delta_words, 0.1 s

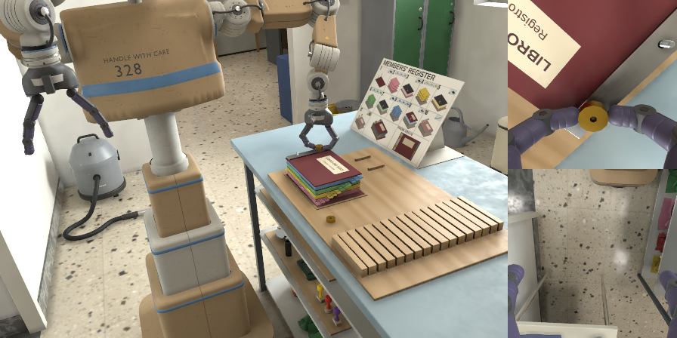R -392 285 751, 0 100 0, 94 0 35, 126, tips 0 -74 146, 0 74 147. L 158 598 1258, 0 100 0, -90 0 44, 22, tips 0 21 130, 0 -18 131. Base. Camera 679, -5 46 89, 99 10 0

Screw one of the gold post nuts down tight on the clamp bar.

R right 0 L left 1 cw 20 close 18t500494497i500509495 B500500500
